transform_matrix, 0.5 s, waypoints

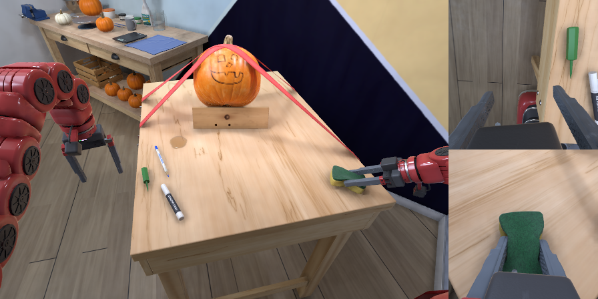R 577 -506 926, 53 55 -64, 72 -69 0, 40. L 671 207 1013, 0 0 -100, 16 -99 0, 80. Camera 166 -19 1487, 73 -16 -66, -21 -98 0
right matrix: 0.442 0.724 0.529 0.577 0.466 -0.689 0.554 -0.506 0.766 0.002 -0.643 0.926; gripper: 0.040
left matrix: 0.988 0.156 -0.002 0.671 0.156 -0.988 0.004 0.207 -0.002 -0.004 -1.000 1.013; gripper: 0.080

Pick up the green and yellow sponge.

right matrix: 0.477 0.672 0.566 0.620 0.431 -0.740 0.516 -0.436 0.766 -0.002 -0.642 0.973; gripper: 0.038
left matrix: 0.988 0.155 -0.002 0.670 0.155 -0.988 0.004 0.208 -0.002 -0.004 -1.000 1.013
